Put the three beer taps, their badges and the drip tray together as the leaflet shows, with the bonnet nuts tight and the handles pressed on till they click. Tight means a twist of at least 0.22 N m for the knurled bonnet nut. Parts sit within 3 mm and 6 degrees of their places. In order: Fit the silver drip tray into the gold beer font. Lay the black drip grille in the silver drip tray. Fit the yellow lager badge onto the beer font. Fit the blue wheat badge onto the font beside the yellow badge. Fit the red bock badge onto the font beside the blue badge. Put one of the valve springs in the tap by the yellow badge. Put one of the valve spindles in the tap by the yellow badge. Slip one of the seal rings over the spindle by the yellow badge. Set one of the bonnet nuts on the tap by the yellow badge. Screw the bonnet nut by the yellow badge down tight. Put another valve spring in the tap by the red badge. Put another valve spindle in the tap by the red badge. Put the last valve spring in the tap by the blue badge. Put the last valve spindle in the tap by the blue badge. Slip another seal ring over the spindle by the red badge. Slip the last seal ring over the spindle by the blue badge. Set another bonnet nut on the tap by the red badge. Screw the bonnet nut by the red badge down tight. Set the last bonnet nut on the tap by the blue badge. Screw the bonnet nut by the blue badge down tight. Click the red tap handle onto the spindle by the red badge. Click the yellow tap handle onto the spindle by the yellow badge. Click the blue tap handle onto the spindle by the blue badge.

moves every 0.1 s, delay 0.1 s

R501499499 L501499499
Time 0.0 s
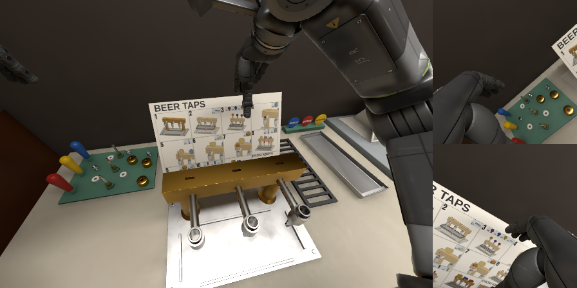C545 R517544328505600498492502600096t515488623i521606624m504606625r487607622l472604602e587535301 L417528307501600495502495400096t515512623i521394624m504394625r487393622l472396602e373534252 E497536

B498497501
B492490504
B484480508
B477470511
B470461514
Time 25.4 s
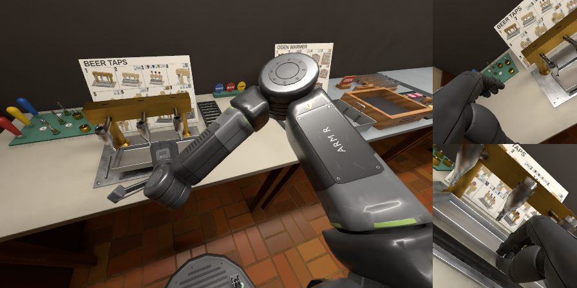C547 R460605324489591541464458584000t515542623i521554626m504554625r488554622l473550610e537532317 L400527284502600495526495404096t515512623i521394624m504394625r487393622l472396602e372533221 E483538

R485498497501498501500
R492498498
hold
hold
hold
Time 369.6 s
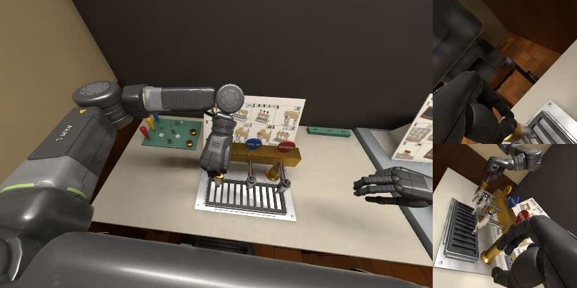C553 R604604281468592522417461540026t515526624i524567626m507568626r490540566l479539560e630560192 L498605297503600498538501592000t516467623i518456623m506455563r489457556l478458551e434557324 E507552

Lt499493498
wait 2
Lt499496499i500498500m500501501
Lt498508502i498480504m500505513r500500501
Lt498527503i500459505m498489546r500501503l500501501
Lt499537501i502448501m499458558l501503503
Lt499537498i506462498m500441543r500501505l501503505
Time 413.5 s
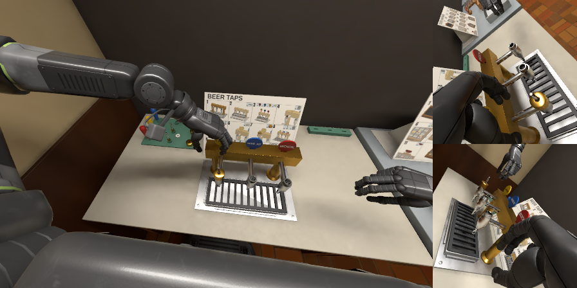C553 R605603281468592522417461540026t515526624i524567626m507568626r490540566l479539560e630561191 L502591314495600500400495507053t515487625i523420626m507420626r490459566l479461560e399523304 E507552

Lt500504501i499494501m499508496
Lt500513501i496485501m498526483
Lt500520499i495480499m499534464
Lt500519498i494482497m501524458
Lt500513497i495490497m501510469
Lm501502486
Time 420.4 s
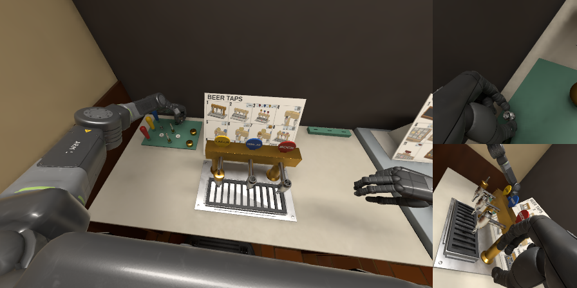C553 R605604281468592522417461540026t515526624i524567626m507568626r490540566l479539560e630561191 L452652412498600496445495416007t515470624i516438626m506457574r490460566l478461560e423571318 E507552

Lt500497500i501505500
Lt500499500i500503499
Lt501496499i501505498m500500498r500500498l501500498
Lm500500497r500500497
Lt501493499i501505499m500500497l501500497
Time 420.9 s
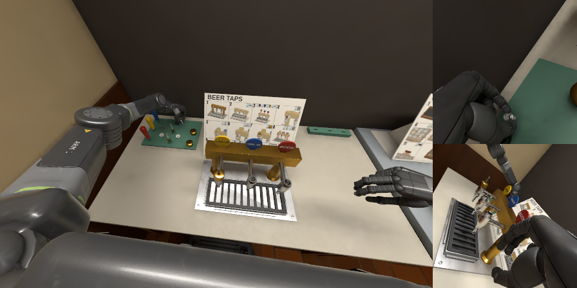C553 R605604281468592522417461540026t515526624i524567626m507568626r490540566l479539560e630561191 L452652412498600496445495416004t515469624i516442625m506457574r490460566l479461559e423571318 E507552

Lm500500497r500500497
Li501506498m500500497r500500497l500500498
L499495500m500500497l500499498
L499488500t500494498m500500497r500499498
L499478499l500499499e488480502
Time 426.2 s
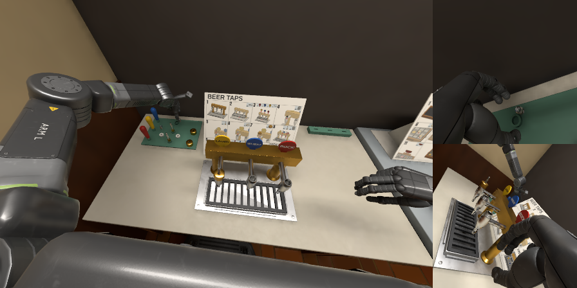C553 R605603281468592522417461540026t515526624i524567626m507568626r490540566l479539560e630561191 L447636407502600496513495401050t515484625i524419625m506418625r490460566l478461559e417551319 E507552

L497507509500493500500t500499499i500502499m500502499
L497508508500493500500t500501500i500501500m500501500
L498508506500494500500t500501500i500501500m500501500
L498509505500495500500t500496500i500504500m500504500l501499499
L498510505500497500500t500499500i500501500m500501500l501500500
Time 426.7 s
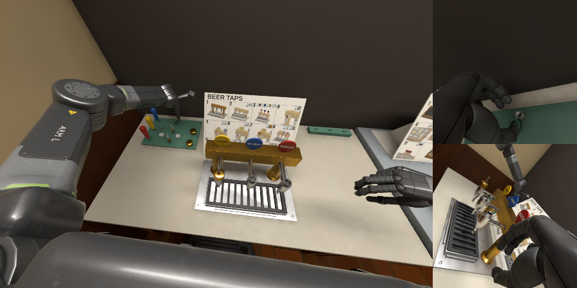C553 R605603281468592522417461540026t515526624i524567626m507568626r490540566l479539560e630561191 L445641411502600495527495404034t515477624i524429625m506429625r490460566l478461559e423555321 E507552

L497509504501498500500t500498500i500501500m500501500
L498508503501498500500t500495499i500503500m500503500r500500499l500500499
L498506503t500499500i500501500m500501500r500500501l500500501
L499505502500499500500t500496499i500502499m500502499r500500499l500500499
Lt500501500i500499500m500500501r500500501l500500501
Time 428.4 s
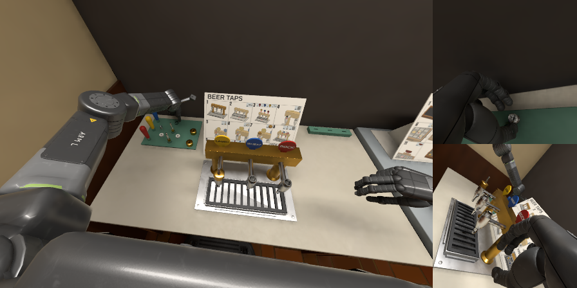C553 R605603281468592522417461540026t515526624i524567626m507568626r490540566l479539560e630561191 L444648414502600496532495405026t515473624i524432626m506433625r490460566l478461560e429563322 E507552

L498505500
L499504500
L500504500
hold
L499501500
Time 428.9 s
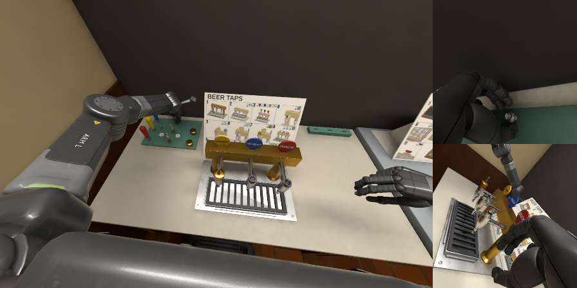C553 R605603281468592522417461540026t515526624i524567626m507568626r490540566l479539560e630561191 L444651414502600496532495405026t515473624i524432626m506433625r490460566l478461560e430565321 E507552

hold
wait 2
Lt500497501i500506500m500504501
hold
Lt500496500i500507499m500505500
Lt500494500i500507500m500506500
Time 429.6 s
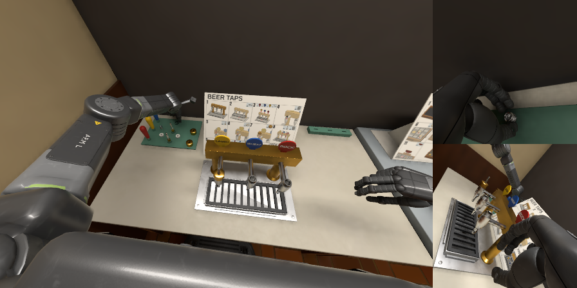C553 R605603281468592522417461540026t515526624i524567626m507568626r490540566l479539560e630561191 L444651414502600496532495405019t515471625i524437626m506436626r490460566l478461560e430565321 E507552

Lm500506500
Lt500495500i500505500m500506500
Lt500499500i500507500
Lt500497499i500502499m500502499
Lt500493498i499502498m500503498r500500498l501500498
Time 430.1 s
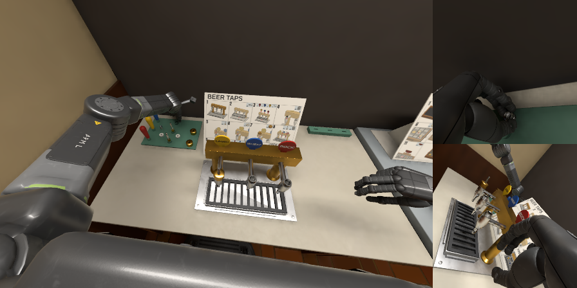C553 R605603281468592522417461540026t515526624i524567626m507568626r490540566l479539560e630561191 L444651414502600496532495405009t515468625i524445627m506442626r490460566l478461560e430565321 E507552

Lr500500497l501500497
Lr500500497
Lt500495499r500500497l500499498
hold
hold
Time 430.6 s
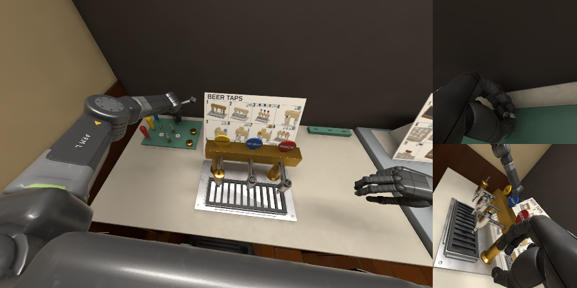C553 R605603281468592522417461540026t515526624i524567626m507568626r490540566l479539560e630561191 L444651414502600496532495405008t516466625i524445625m506442626r490460562l479460556e430565321 E507552

L499498500
L499496500r500499499l500500499
L499493499
L499491499
L499490498
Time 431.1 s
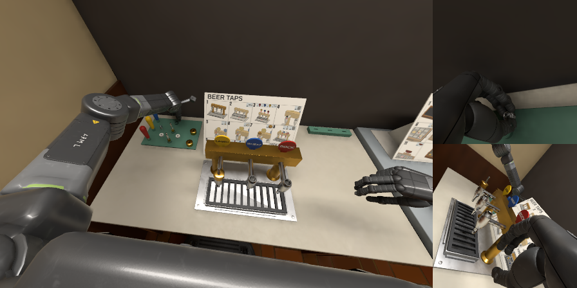C553 R605603281468592522417461540026t515526624i524567626m507568626r490540566l479539560e630561191 L444650414502600496532495405008t516466625i524445625m506442626r490459561l478460555e429564321 E507552

L499490498
L499491498
L500492498
L500494498
hold
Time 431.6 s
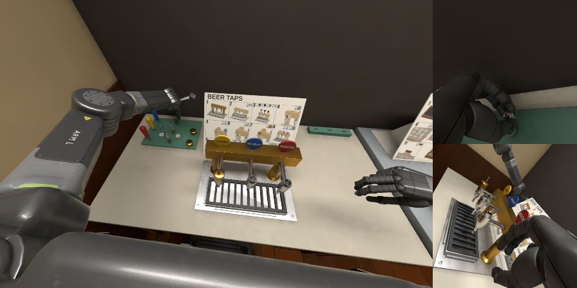C553 R605603281468592522417461540026t515526624i524567626m507568626r490540566l479539560e630561191 L444645413502600496532495405008t516466625i524445625m506442626r490459561l478460555e427561321 E507552

L499498499
hold
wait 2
L501493497500503500500
L503486494500506500500
L505478490500510500500
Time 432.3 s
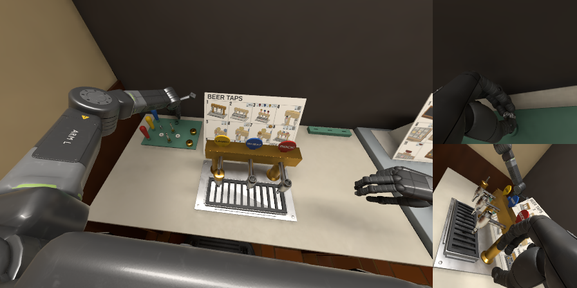C553 R605603281468592522417461540026t515526624i524567626m507568626r490540566l479539560e630561191 L445644412502600496531495405008t516466625i524445625m506442626r490459561l478460555e425559321 E507552

L506474486500513500500t500494498i500501500e478476494
L506471483500515499500
L505471481500516499500
L505472480499517500500
L506472480499518500500
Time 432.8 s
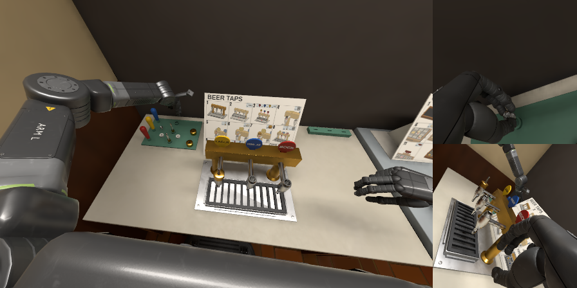C553 R605604281468592522417461540026t515526624i524567626m507568626r490540566l479539560e630561191 L449632407501600496510496401008t516465624i524444626m506441626r490459561l478460555e414549318 E507552

L506475480499517500500e479482487
L506477479500517499500
L506477477500517499500
L507478475499517500500
L508477474499517500500
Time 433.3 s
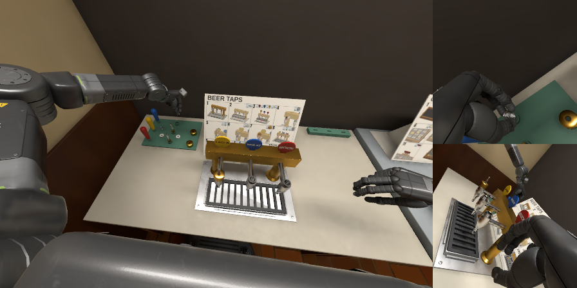C553 R605604281468592522417461540026t515526624i524567626m507568626r490540566l479539560e630561192 L453621397500600496480496402008t516465624i524444626m506441626r490459561l478460555e403542311 E507552

L509478474500517500500
L510479473500518499500
L511480472499518499500e486491486
L512481471499517500500
L512483470499516500500
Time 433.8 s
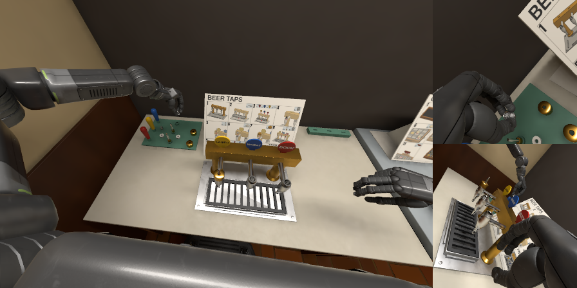C553 R605604281468592522417461540026t515526624i524567626m507568626r490540566l479539560e630561192 L459610384499600496452496412008t516465624i524444626m506441626r490459561l478460555e394537304 E507552

L513483467500516500500
L514484464499516500500
L516485462499516500500e489495488
L517485462499516500500
L519486462500516500500
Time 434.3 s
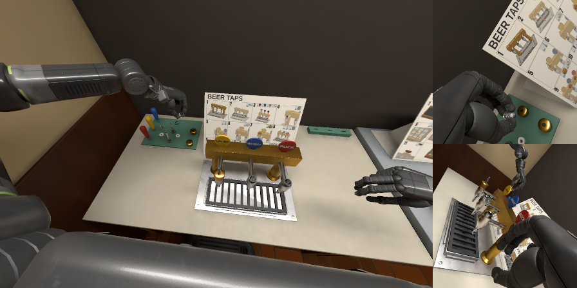C553 R605603281468592522417461540026t515526624i524567626m507568626r490540566l479539560e630561192 L467601366497600496430495429008t516465624i524444626m506441626r490459561l478460555e389534298 E507552

L520488462499516499500
L520487462499515499500e498494495
L518488464499512500500
L512492476500508500500
L504497490
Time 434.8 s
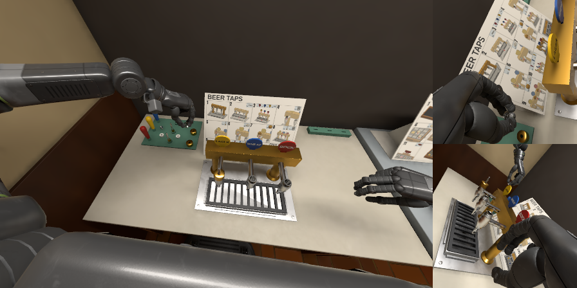C553 R605604281468592522417461540026t515526624i524567626m507568626r490540566l479539560e630561192 L477595349497600497415496447008t516465624i524444626m506441626r490459561l478460555e386532295 E507552

hold
hold
L499500501499500500500
hold
hold
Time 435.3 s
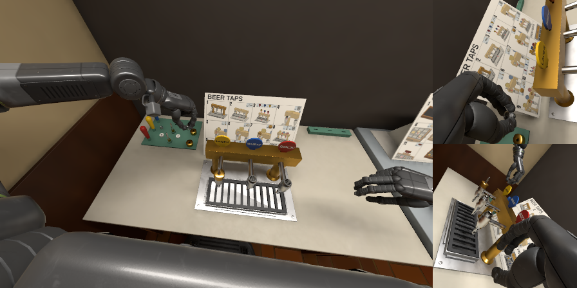C553 R605603281468592522417461540026t515526624i524567626m507568626r490540566l479539560e630561192 L479594344496600497413495451008t516465624i524444626m506441626r490459561l478460555e386531295 E507552

L508495487500503500500
L515491472500507500500
L520489464500510500500
L521491463500510500500
L523493465500509500500e510489507
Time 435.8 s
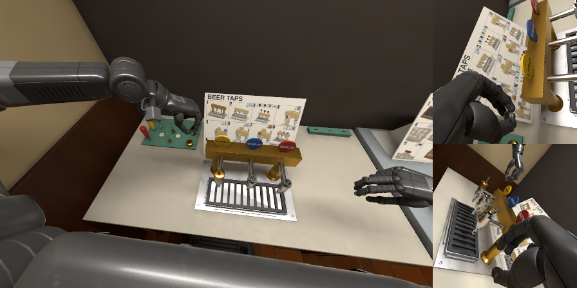C553 R605603281468592522417461540026t515526624i524567626m507568626r490540566l479539560e630561192 L484592335496600498409495458008t516465624i524444626m506441626r490459561l478460555e387530295 E507552

L525496468499508500500
L528498471499506500500
L532500472e526485517
L535500474500502499500
L536501476500502499500
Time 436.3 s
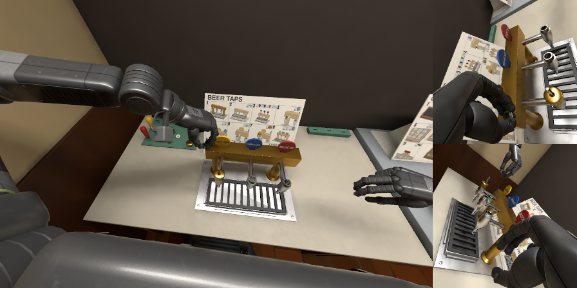C553 R605604281468592522417461540026t515526624i524567626m507568626r490540566l479539560e630561192 L498590319495600498405495469008t516465624i524444625m506441626r490459561l478460555e395524301 E507552

L538500480
L538501483501501499500e545485521
L539501485503501499500t499496499m500504498
L539502486504501499500
L540504486505500499500
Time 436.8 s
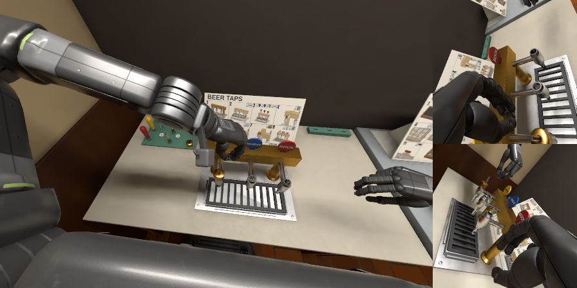C553 R605604281468592522417461540026t515526624i524567626m507568626r490540566l479539560e630561192 L517590308496600500404496471008t516465624i524444625m506442626r490459561l478460555e415517311 E507552

L541503487505500499500
L541504488505500499500e554498510
L541505489505500499500
L541507489
L541509490
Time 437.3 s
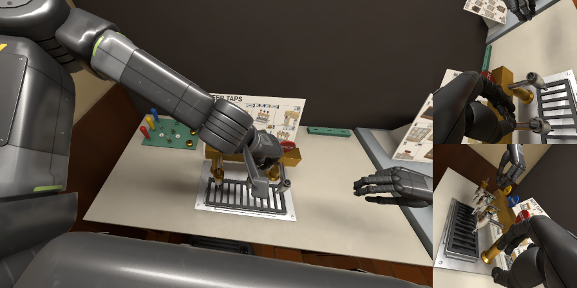C553 R604604281468592522417461540026t515526624i524567626m507568626r490540566l479539560e629561192 L537592302496600508404499472008t515466624i524445625m507442625r490459561l478460555e441516317 E507552

L540512491e548510500
L538515492e544518502
L531518493e535530505
L523518496e526537507
L514519499e516537507
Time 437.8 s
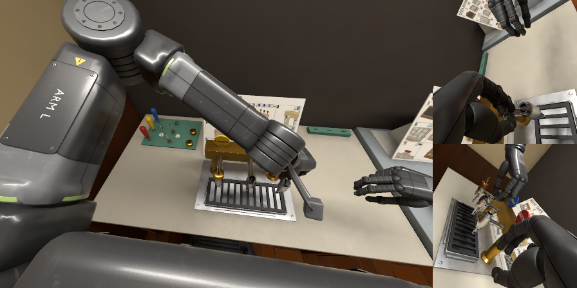C553 R604603281468592522417461540026t515526624i524567626m507568626r490540566l479539560e629561192 L556599297497600509404499471008t515466624i524445625m507442625r490459561l478460555e463523318 E507552

L508514500e509532506
L503509499
hold
hold
L499500501
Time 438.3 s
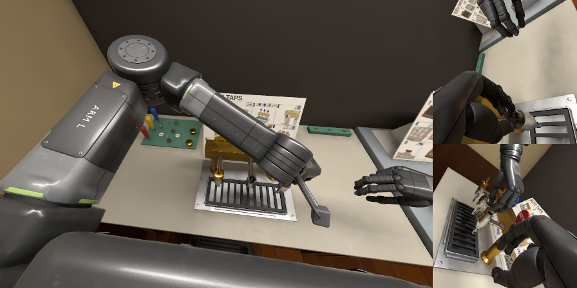C553 R604603281468592522417461540026t515526624i524567626m507568626r490540566l479539560e629561191 L561604296497600509404500471008t515466624i524445625m507442625r490459561l478460555e467535320 E507552

L499500501
Le501506501
L499500501
Le499512502
L499502502499500500500
L499502502498500500500e499515502
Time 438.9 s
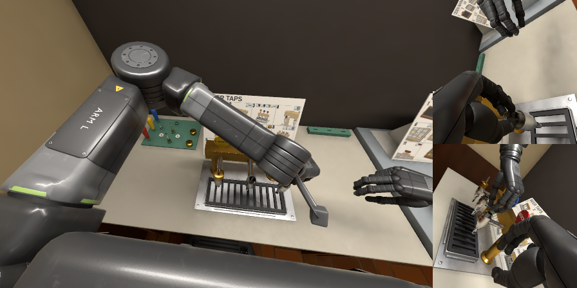C553 R604604281468592522417461540026t515526624i524567626m507568626r490540566l479539560e629561192 L561605297497600509404500471008t515466624i524445625m507442625r490459561l478460555e467538321 E507552

L499502502e499515502
L499501501499500500500e499515502
L499501501e500513501
hold
hold
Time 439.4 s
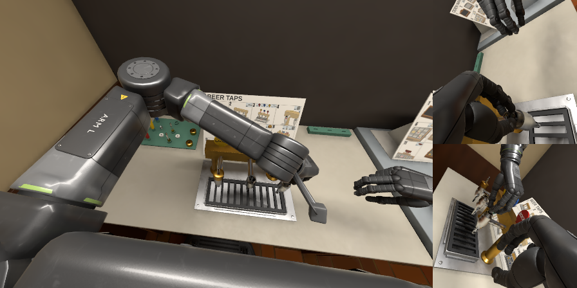C553 R604603281468592522417461540026t515526624i524567626m507568626r490540566l479539560e629561192 L561606297497600507404499471008t515466624i524445625m507442625r490459561l478460555e465545322 E507552

hold
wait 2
L499500501e500508501
hold
L498501500t500495499e500515500
L499501500
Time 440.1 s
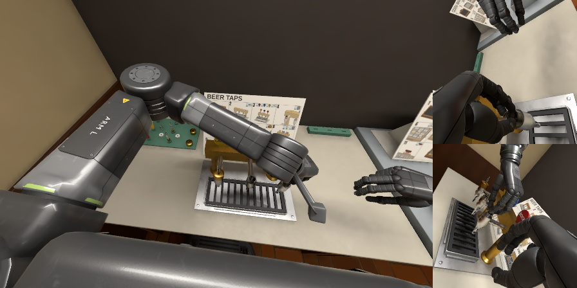C553 R604603281468592522417461540026t515526624i524567626m507568626r490540566l479539560e629561191 L561606297497600507404499471008t515466624i524445625m507442625r490459561l478460555e465547322 E507552

Le501516500
L499503501
L499502501e500515500
hold
Le501510499
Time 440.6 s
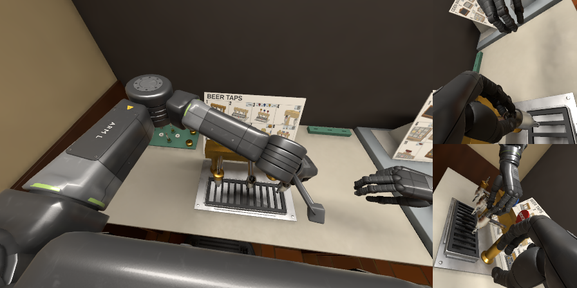C553 R604603281468592522417461540026t515526624i524567626m507568626r490540566l479539560e629561191 L561607297497600507404499472008t516466625i524445625m507442625r490459561l478460555e464554323 E507552

L499500501
hold
hold
hold
Lt500497499m500502499
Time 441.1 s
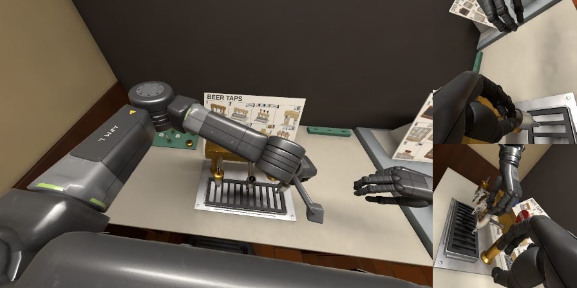C553 R604603281468592522417461540026t515526624i524567626m507568626r490540566l479539560e629561192 L561608297497600507404499471008t516466625i524445625m507442625r490459561l478460555e464557323 E507552

Lt501500500i500501500m500501500
Lt500501500i500499500m500499500
Lt500502500i500498500m500498500
Lt500502500i500497500m500497500
Lt500503500i500496500m500497500
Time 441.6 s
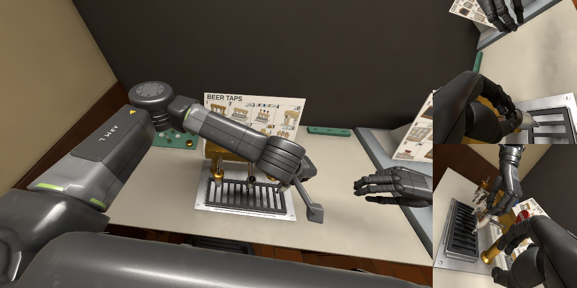C553 R604603281468592522417461540026t515526624i524567626m507568626r490540566l479539560e629561192 L561608297497600507404499471010t516467625i524444625m507440626r490459561l478460555e464557323 E507552

Lt499503500i500493500m500496500r500500502l500500502
Ll501501502
Lr500500502l501501503
Lr500500502l500500502
Lr500500502l500500502
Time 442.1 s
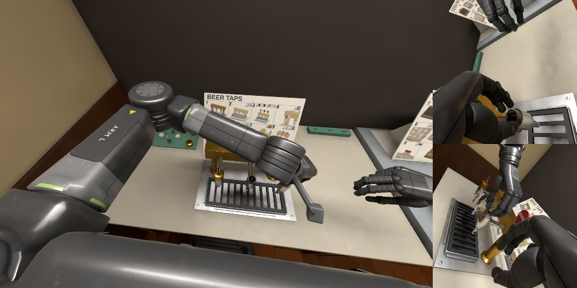C553 R604603281468592522417461540026t515526624i524567626m507568626r490540566l479539560e629561192 L561608297497600507404499471020t515471625i524436625m507436626r490459563l479461558e464557323 E507552

hold
Lr500501501
Lr500501501
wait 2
L498491501
L497483501499500500500
L492477502498500500500
L486477503497500500500
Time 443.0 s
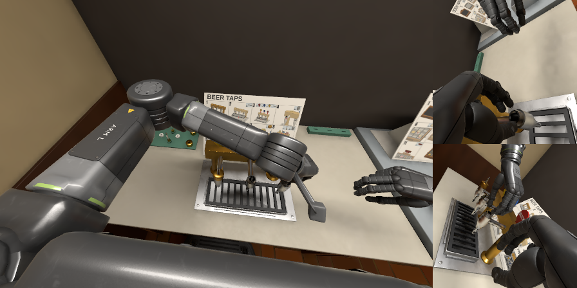C553 R604603281468592522417461540026t515526624i524567626m507568626r490540566l479539560e629561192 L561605297497600507404499471020t515471625i524436625m507436626r490460566l479461559e464555323 E507552

L473478507496500501500
L462480511495500501500
L456484513495500501500e453492504
L456488512496500500500
L457490511
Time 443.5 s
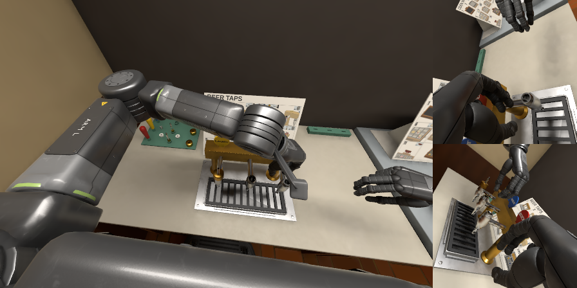C553 R604603281468592522417461540026t515526624i524567626m507568626r490540566l479539560e629561192 L547595300496600500404496472020t515471625i524436625m507436626r490460566l479461559e449551325 E507552

L457492511
L457493511499500501500
L456494512
L456495512e453497485
L457496513
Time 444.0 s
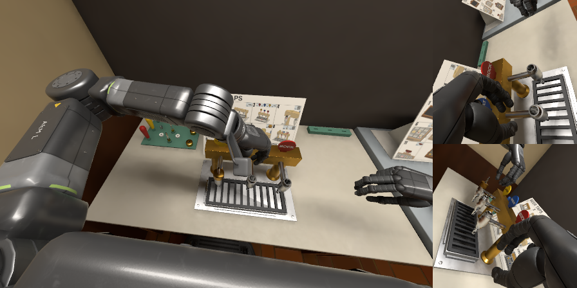C553 R604603281468592522417461540026t515526624i524567626m507568626r490540566l479539560e629561191 L526591306496600498404495472020t515471625i524436625m507436626r490460566l479461559e425550322 E507552

L457497513500499500500
L458499514500498500500
L459500517500497500500
L460500521499496500500
L459500524499496500500
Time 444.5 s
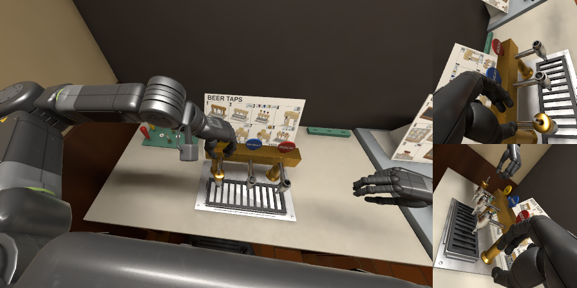C553 R605604281468592522417461540026t515526624i524567626m507568626r490540566l479539560e630561192 L506591313496600498405496469020t515471625i524436625m507436626r490460566l479461559e402551312 E507552

L461500526500496501500
L464501528500495501500
L467502529500495500500
L470505531500494500500
L472508533500494500500
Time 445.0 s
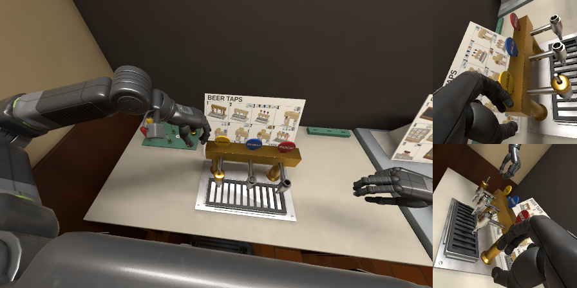C553 R605604281468592522417461540026t515526624i524567626m507568626r490540566l479539560e630561192 L489592325496600498407495463020t515471625i524436625m507436626r490460566l479461559e386553298 E507552

L475511536500494500500
L477513538500494500500
L478515537500493500500e498502497
L476515537500493501500
L475515537501494500500
